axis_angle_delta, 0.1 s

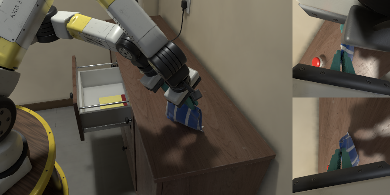R 565 -478 359, 54 -12 -83, -81 21 -55, 7. L 584 -406 359, 44 -36 -82, -81 22 -54, 7. Camera -87 -698 884, 68 42 -60, 52 -85 0

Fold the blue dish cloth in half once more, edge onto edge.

right position: -2.5 0.8 -1.1; gripper: 0.7
left position: -2.5 0.8 -1.1; rotation: 0.91 0.42 0.02 0.1; gripper: 0.6
